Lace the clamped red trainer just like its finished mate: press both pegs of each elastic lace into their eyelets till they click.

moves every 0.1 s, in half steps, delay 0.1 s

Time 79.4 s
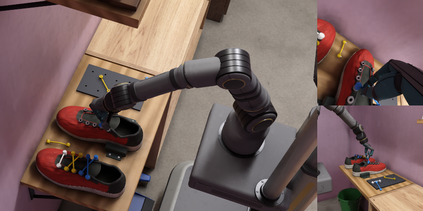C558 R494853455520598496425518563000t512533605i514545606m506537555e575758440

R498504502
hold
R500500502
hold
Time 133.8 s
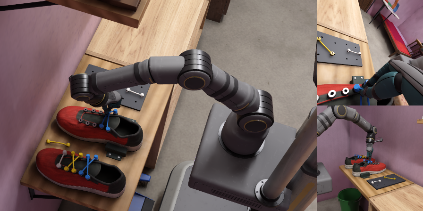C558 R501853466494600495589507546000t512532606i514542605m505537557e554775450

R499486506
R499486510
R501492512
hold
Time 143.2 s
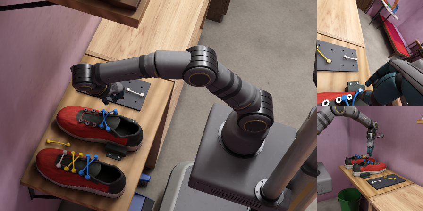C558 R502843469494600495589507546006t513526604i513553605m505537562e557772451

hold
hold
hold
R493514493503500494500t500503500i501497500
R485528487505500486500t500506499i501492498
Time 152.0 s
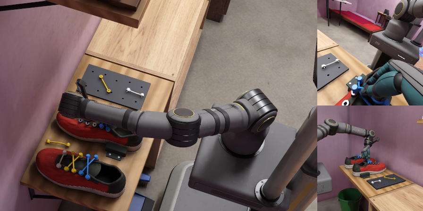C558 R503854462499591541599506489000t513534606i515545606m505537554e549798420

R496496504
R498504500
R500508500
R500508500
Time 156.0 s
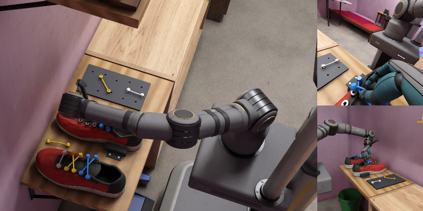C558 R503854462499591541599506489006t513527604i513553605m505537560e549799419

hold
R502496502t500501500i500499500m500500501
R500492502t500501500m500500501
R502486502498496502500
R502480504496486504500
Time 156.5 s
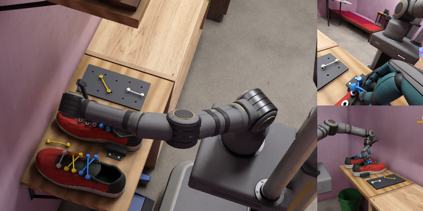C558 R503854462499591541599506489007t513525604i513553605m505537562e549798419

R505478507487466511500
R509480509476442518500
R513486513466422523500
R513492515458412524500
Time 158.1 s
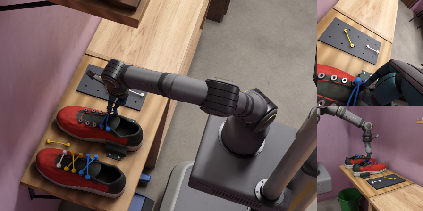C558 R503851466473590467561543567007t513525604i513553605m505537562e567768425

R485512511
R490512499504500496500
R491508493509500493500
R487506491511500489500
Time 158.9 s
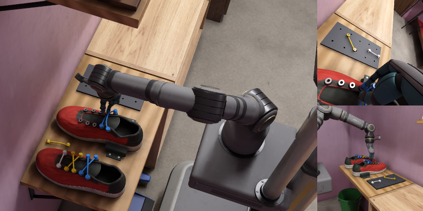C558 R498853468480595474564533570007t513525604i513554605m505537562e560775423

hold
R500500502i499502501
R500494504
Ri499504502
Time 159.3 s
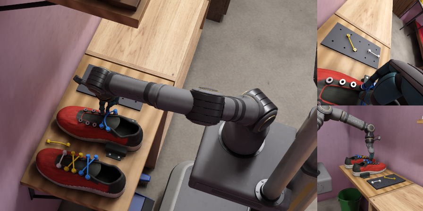C558 R498853467481595476565530570005t513525604i513550604m505537562e560776423

hold
R500502502i500501500
R500508500
R500510498i500499499
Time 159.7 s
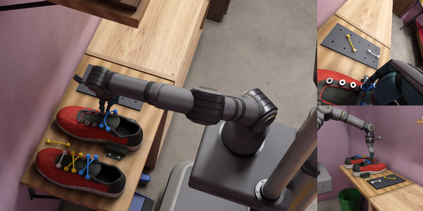C558 R497853467481595476565530570007t513525604i513554606m505537562e560775423

R500512496
R500512498
R502512500
R502512500i500504501
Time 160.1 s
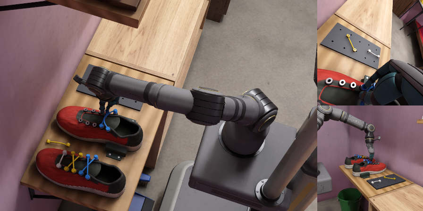C558 R498853467481595476565530570005t513526604i513550604m505537562e560776423

R502512498i499505502
R500512496i499507502
R499510494i499508503
R497512492i498510503
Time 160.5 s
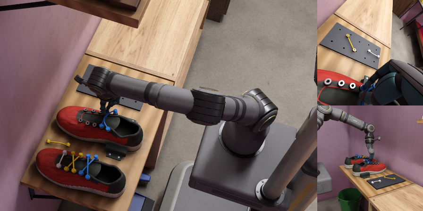C558 R498854468481595477565530570004t513526604i514548604m505537562e560776423

Ri498511503
R499516494
R500518496i498511502
hold
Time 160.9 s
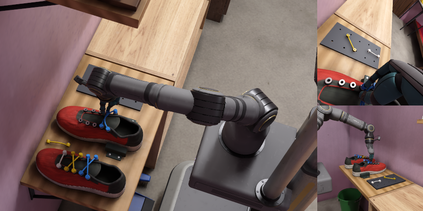C558 R498854467481595477564530570006t513526604i513551605m505537562e560776423

R500516496i499510502
Ri498511502
Ri498512502
hold
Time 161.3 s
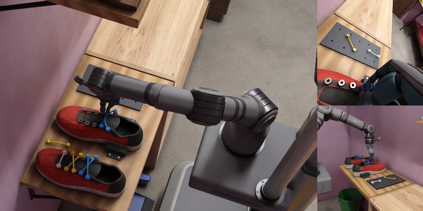C558 R498854468481595477564530570005t513526604i513550604m505537562e560776423

Ri498513503
Ri498514503
R498510496
R498502498e497508494
R500496498i498515502e501502494
R508490499
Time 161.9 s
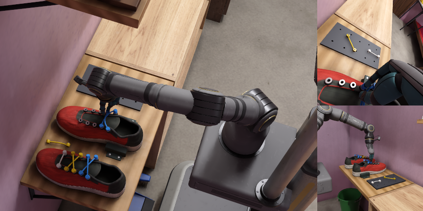C558 R498854467481595477564530570006t513526604i513552606m505537562e560776423

R520486498
R531486493i500497499
R531490491i501490498
Ri501489498
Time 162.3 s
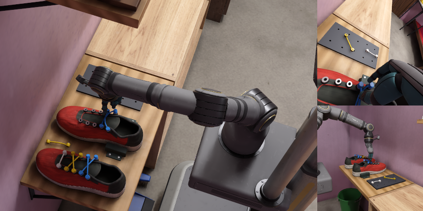C558 R500852467481595476565530570012t513526604i511564607m505537562e562774422

Ri501489498
Ri501495499
Ri500499500
hold
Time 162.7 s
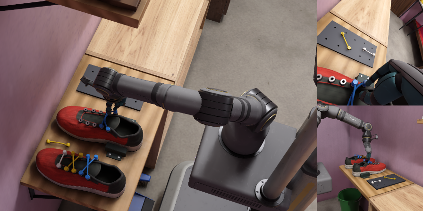C558 R503851465481595476565530570006t513525604i513552605m505537562e564772421

R500500502500496498500
R492498499502478498500
R484498497504454496500
R475496492508426497500
R469494489511406495500
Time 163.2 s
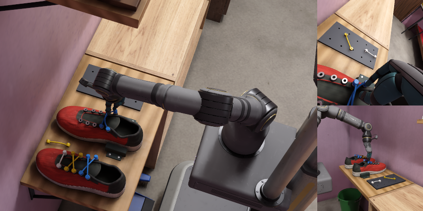C558 R502851465485596475557529577007t513526604i513553605m505537562e565772421

R467494487512394497500
R465494485514390499500
R465496485514388501500
R463496483514388503500
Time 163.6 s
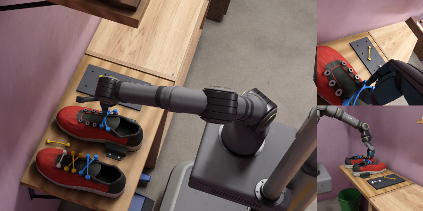C558 R496850462501597478506522597007t513526604i513553605m505537562e568769421

R463498483512388505500
R464498481509388507500
R462502480507388509500
R462506480505388509500
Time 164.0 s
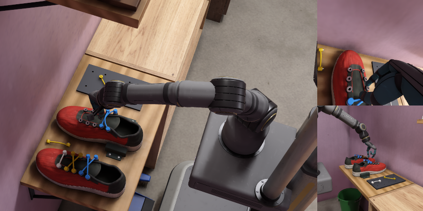C558 R490850459510599487452516586007t513526604i513553605m505537562e572764425

R460510480503388508500
R457512482501388508500
R455514482499388508500
R453516482499388506500
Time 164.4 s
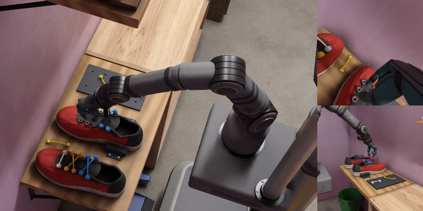C558 R483852454511599499406511531007t513526604i513553605m505537562e571760439

R454516480497388506500
R452518477493388507500
R452522477491388507500e443578599
R452532477489390507500e433598578
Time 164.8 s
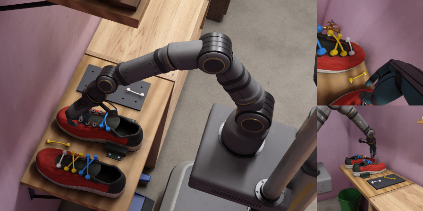C558 R477855449507600506406508468007t513526604i513553605m505537562e565765459

R456554480491402505500e427612553
R459574482491420505500
R469580487494442503500
R479568490494462503500
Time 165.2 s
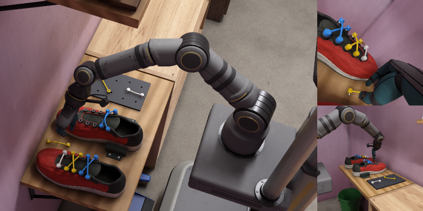C558 R470863446501600504439503420007t513526604i513553605m505537562e553783469

R488544495496478502500
hold
hold
hold
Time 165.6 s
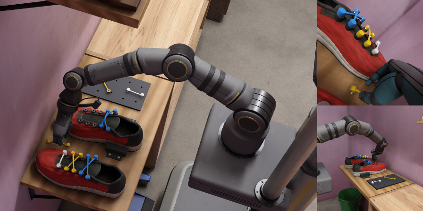C558 R467872444499600501454501411007t513526604i513553605m505537562e547795470

hold
hold
R500512500
R498524500
R498534498
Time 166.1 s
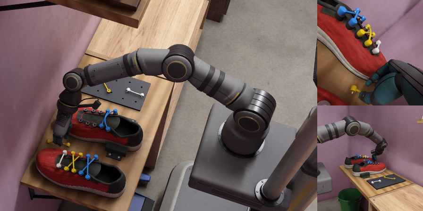C558 R467873444499600501455500411007t513526604i513553605m505537562e547795470

R498532500
R500522500
hold
hold
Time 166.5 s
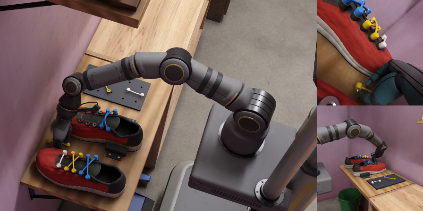C558 R467878444499600501455500411007t513526604i513553605m505537562e546799470

hold
Rt500504500i501496500
hold
Ri501495500
Rt500504500i500495500
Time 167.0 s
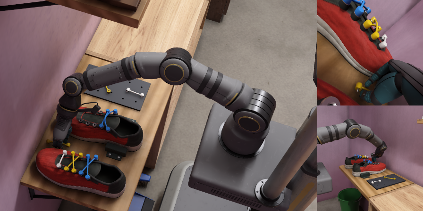C558 R467878444499600501455500411002t513529604i513551605m505537562e546799470

Ri500495500
Rt500504500i501494500
Rt500504500i501494499
Rt500504500i501493498
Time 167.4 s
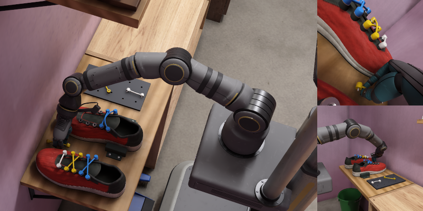C558 R467878444499600501455500411000t513532604i514547606m505537562e546799470

Rt500505500i501493498
Rt500505500
Ri501496499
Rt500506498i501492498m500500499
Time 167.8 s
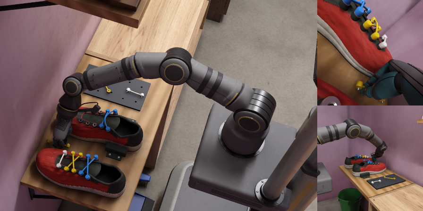C558 R467878444499600501455500411000t513534605i514546606m505537562e546799470

R500494500500498502500t500509497i502488496m500500497
R500480500
R500458502500496500500m500500497
R500438502500490500500m500500497
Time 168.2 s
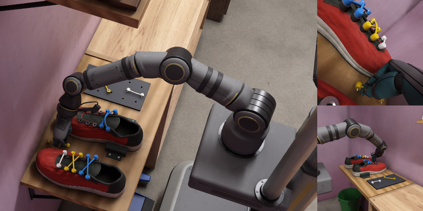C558 R467876444498600501455500411000t514534605i515544606m505537560e546798470

R502422504500482500500
R506412505500476500500m500500497
R513406513504470500500
R526408522506466503500m500500498
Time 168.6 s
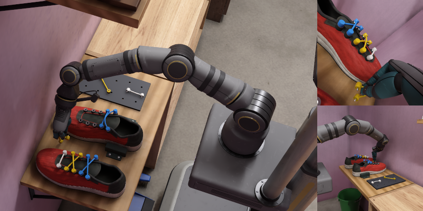C558 R467864445498600501464500407000t514534605i515544606m505537556e547794470

R535410529508464503500
R541414534510466505500m500501499
R537422532510468503500
R531436529508472503500
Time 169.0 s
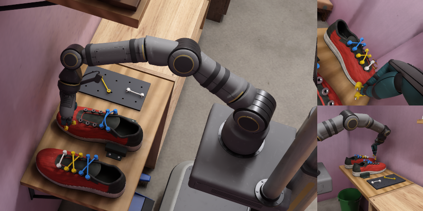C558 R473849450495600505484504401000t514534605i515544606m505537555e550788470

R522454520504480500500
hold
R506490505500496500500
hold
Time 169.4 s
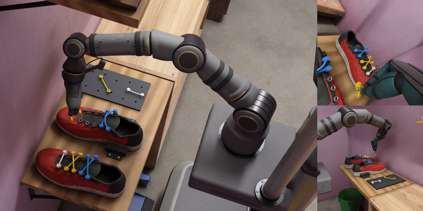C558 R477842453493600507494507400000t514534605i515544606m505538554e553784471

hold
hold
hold
hold
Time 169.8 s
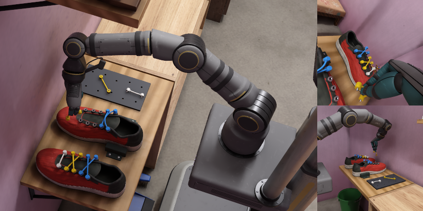C558 R477842453493600507495507400000t514534605i515544606m505538554e553783471

hold
R507502513504496502500i501491497
R512506525505492507500t499508497i500492497
R515510536507488509500t499507498i500493498m500499501
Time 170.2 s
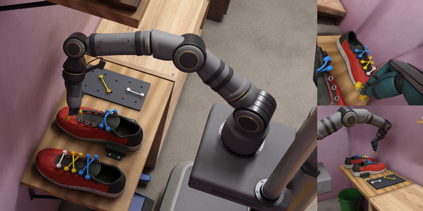C558 R477842454493599508496508400000t514534605i515544606m505538554e553783471

R515514538507486509500m500499502
R515514538507486509500t500507498i501494498
R513514533507488509500t500506498m500500502
R510508523505492507500
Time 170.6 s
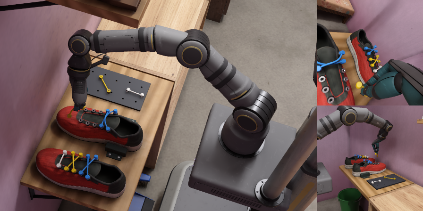C558 R480844460487598511503512401000t513534605i514544606m505537556e555781473

hold
Rm500500501
hold
Rm500500501
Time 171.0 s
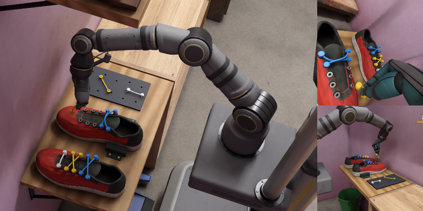C558 R480845462484598513505514401000t513533605i514544606m505537557e557780474

hold
hold
hold
hold
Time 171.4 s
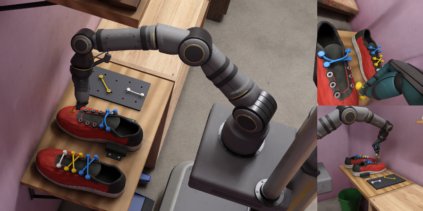C558 R480845462484598513505514401000t513533605i514544606m505537558e557780474

Ri501495498
hold
R502502502
R504514502500500498500
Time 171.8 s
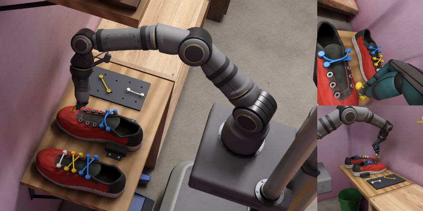C558 R480845462484598513505514401000t513533605i514544606m505537558e557780474

R506526505500500496500m500500501
R512534505
R517530508
R527520511
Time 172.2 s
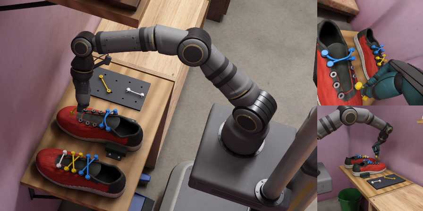C558 R482849463486598513506514401000t513533605i514544606m505537559e556781474

R535510511
R539508512
R539510512
R537516511
